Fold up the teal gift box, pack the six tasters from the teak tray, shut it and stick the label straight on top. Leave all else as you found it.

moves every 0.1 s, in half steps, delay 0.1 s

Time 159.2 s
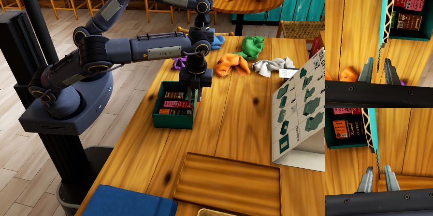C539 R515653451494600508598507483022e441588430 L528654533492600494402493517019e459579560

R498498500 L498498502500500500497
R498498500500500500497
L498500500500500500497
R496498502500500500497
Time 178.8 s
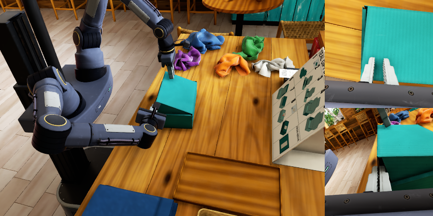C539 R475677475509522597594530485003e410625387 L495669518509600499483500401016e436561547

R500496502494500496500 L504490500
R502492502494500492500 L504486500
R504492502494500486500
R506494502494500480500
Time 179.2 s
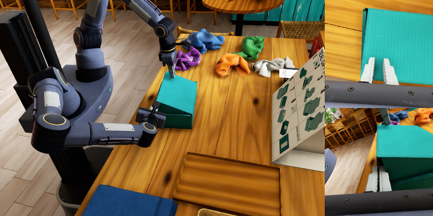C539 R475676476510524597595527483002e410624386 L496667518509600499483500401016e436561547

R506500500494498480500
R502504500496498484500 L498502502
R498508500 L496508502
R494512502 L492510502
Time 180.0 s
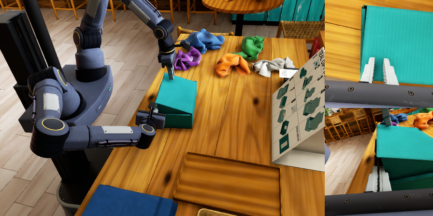C539 R475679475513524596597516483002e408627386 L495670518509600499483500401016e436561547

hold
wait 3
L500500504
hold
hold
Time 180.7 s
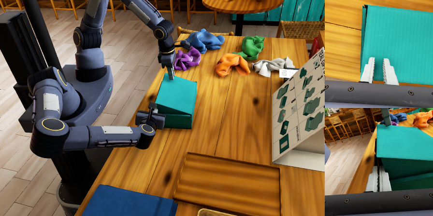C539 R475679475513524596597516483002e408627385 L495670518509600499483500401016e436561547

hold
L498502502
R498500502498498498515 L496504502
R498500502498498498509
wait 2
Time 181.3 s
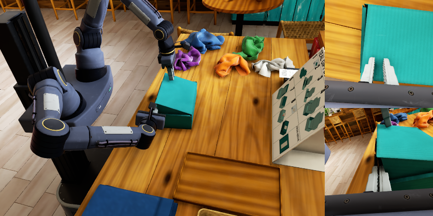C539 R475680475513524596597516483002e408627386 L495671518509600499483500401016e436561546

hold
hold
R498498498
R496492480
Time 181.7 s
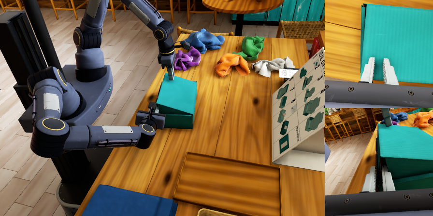C539 R475680475512525596597516484011e408627386 L495671518509600499483500401016e436561546

R493482462
R493456454
R495434460496500498503
R496434468486498494500
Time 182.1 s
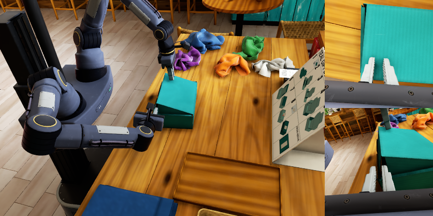C539 R474673467513525596597515483011e404622385 L495671518509600499483500401016e436561546

R496450476476496490507 L498502502
R496472482470494488500 L494514502
R498488484466494488503 L490530504
R498494484464492488500 L486538504
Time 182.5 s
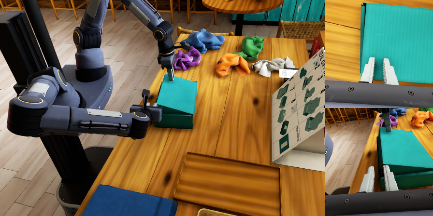C539 R474665462512542590599506484021e400607387 L494672518509600499483500401016e437561546

R498496484464490488503 L484534504
R498496486464490488500 L484530504
R496494486466490488504 L488528504
R496494484464488490500 L492528504
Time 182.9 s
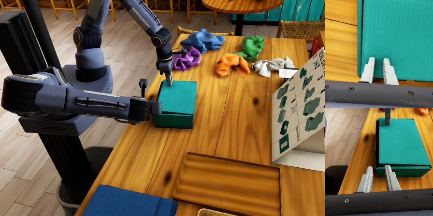C539 R473664458511563577599494491028e400593392 L492679519509600499483500401016e439563544

R498496482464488490503 L496524502
R498494484464486490500 L496516502
R496494484466486492504
R496492484466484494500
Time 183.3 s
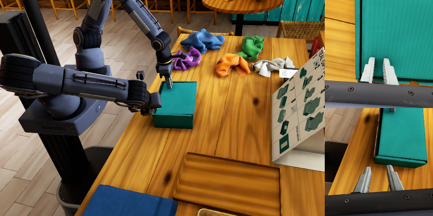C539 R473663454509580560599486503035e400582399 L491683519509600498483500401016e441565543

R498492482464484494503
R498490482464484494500
R496490482464484496504
R498490484466484498500
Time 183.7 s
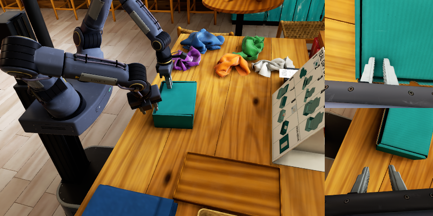C539 R473662450507592538597485519042e401575407 L491683519509600499484500401016e440565543

R498490482466484498503
R498488480466482500500
R498488482466482500500
R498490484470484500500
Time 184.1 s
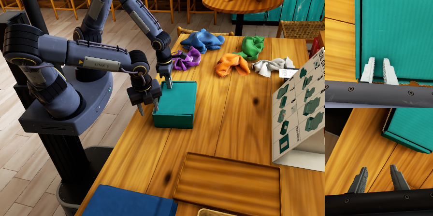C539 R473660446504599515594491534045e402570413 L491683519509600499484500401016e440565543

R496492488476488502500
R498494494
R500498498496498500505
R498500500
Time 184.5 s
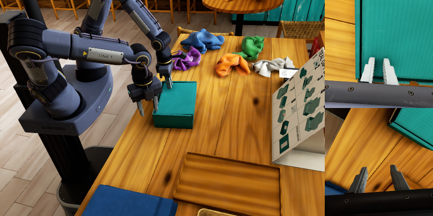C539 R472659444502600502591497541045e404568416 L491683519509600498484500401016e440565543

hold
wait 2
R498498502500500500497
hold
hold
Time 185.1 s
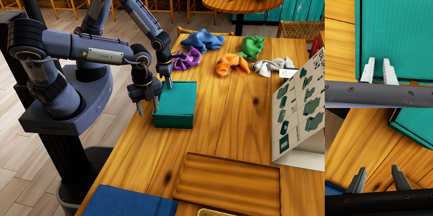C539 R472659444502600502591497541050e404568416 L491683519509600499484500401016e440565543

R498498502500500500507 L496476502e488490500
L496446506500500500505
L502422524
L509422550500500494506
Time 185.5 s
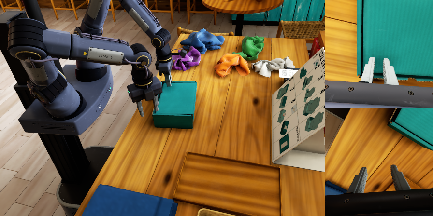C539 R472659444502600502591497541047e404568416 L491678519509600499483500401016e437562544

L519440578498500490500
L525466598498500488511
L529480608498500488500
L527482604498500486503
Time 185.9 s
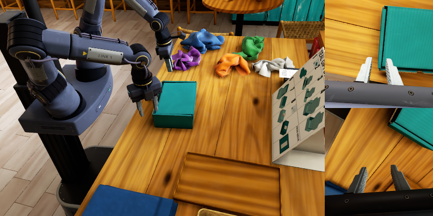C539 R472659444502600502591497541047e404568416 L495666533515599497483500401027e431556557

L521484588498498488500
L515488572500498490500
L509494544
L502498516
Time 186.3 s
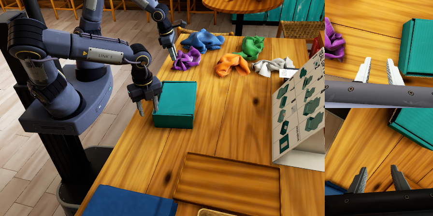C539 R472659444502600502591497541047e404568416 L500662552523597496484500401030e428555568

hold
hold
hold
L498498500
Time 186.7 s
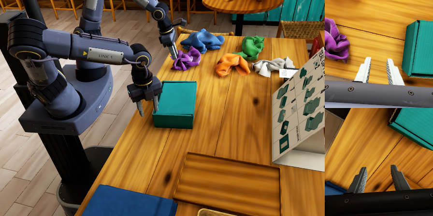C539 R472659444502600502591497541047e404568416 L500662554524597497484500401030e428555569

L498498498
hold
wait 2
B500503496
B500512486
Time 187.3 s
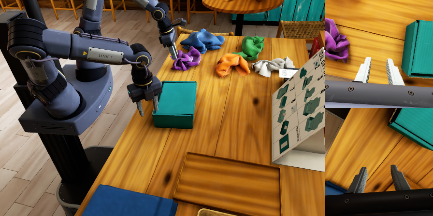C539 R472659444502600502591497541047e404568416 L500662554524597497484500401030e428555569

B500524470
B501536455
B502545443
B503553434
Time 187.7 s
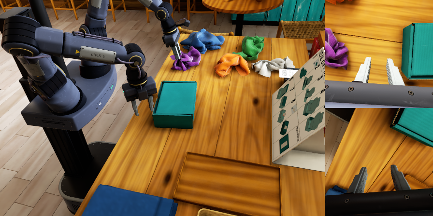C539 R467659445503600502595497532047e398568423 L506662552524597494474500403030e433555573

B504556429
B504556428
B504555429
B503550437
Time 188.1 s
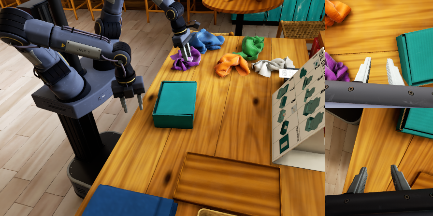C539 R456659450503600501599497512047e385568442 L517662546522597489455500411030e450555581

B502542447
B501532460
B500520475
hold
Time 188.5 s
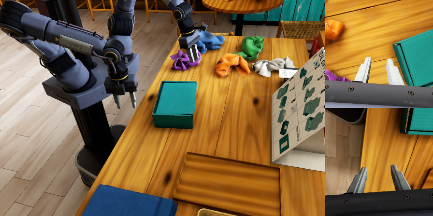C539 R450658454503600500600497497047e377568458 L524662541520597486443500418030e463555586

hold
hold
hold
hold
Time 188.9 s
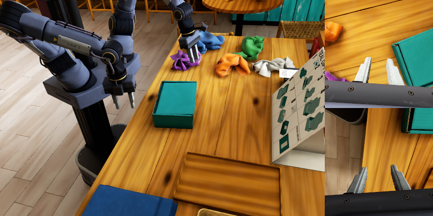C539 R449659454503600500600497496047e376568460 L523662540520597486442500419030e465555586

hold
L505500497499502498500
L518500491499508494500
L536502482496516488500
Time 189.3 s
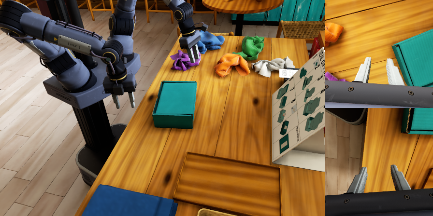C539 R449659454503600500600497497047e376568460 L524662540521597486441501419030e465555586

L553504473495522482500e521514480
L571504468496526475500e527518470
L586504462498532470500e535524468
L599504461498538465500e543530469
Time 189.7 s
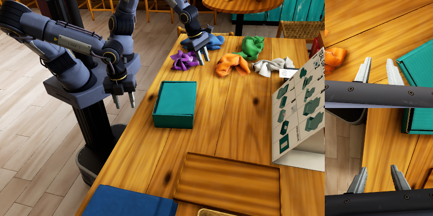C539 R449659454503600500600497497047e376568460 L537663534531593479429508430030e469557582

L611506461500540460500e548538471
L619506464504542451500e553544473
L620506470508540449500e557548475
L621506478512538444500e561554478
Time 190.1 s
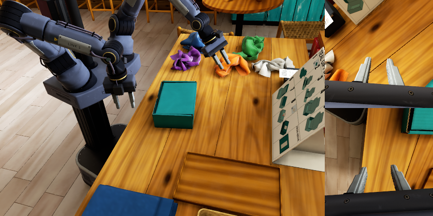C539 R449659454503600500600497497047e376568460 L561665525550581469418534454030e479565576

L620506488516534443500
L615508497520530443500e559564488
L608508510523524443500e557566493
L601508522525516447500e553566498
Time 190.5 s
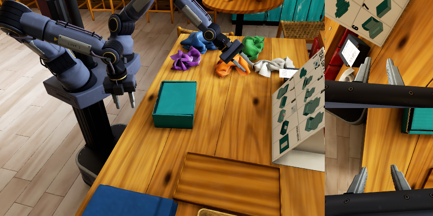C539 R449659454503600500600497497047e376567460 L586667523570561463430568480030e492577572

L589506529526512451500e547564503
L573506532525508456500e539558507
L558506533523504461500e533552508
L546504533520500469500e528544506
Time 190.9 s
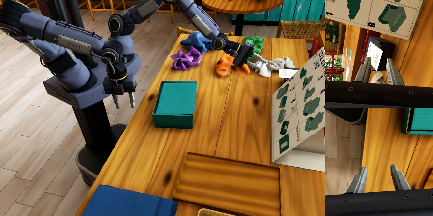C539 R449659454503600500600497497047e376568460 L604669529585541466456590499030e501590573

L534504527516500478500e521536505
L522502520511500486500e513526500
L511500512504498491500e507516501
hold
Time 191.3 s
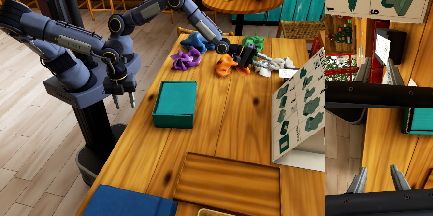C539 R449659454503600500600497497047e376567460 L611670534590532470470595509030e506597574

hold
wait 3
L497498499
hold
hold
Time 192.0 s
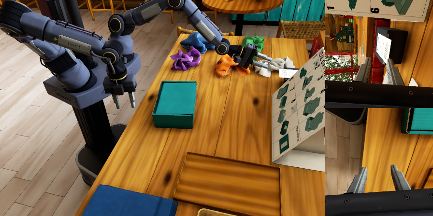C539 R449659454503600500600497497047e376567460 L611670534591531471470595509030e506597574

hold
L514518497502500499503
L530538493502502499495
L539548493
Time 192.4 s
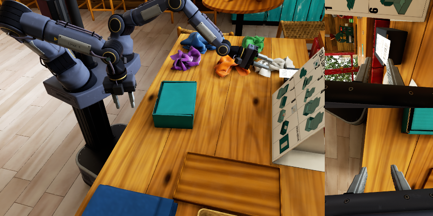C539 R449659454503600500600497497047e376567460 L613673533591531471471595510030e507599574

L539542493500500500493
L536530491
L531516491
L529506490
